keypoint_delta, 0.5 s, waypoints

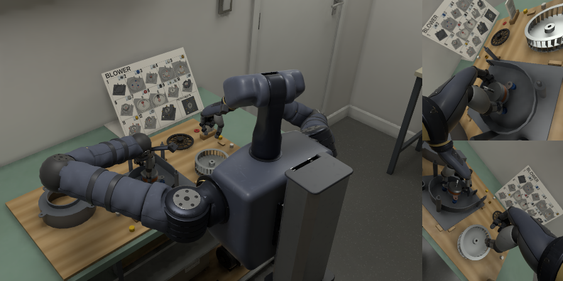R 19 866 1298, 0 100 0, -89 0 46, 14, tips 15 27 124, 16 67 126, 6 44 74, -10 41 66, -21 39 60. L -194 974 1203, 0 100 -1, 7 -1 -100, 48, tips 16 -15 124, 24 -78 126, 6 -79 125, -10 -43 55, -22 -42 51. Base. Camera 1050, 1 57 82, 100 -2 0

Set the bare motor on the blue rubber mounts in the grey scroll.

R501500500495500502503499497t500500500i500500500m500500500r500500500l500500500 L500511501499499514500499484t502471493i499515497m500515496r500500500l500500500 B500500500
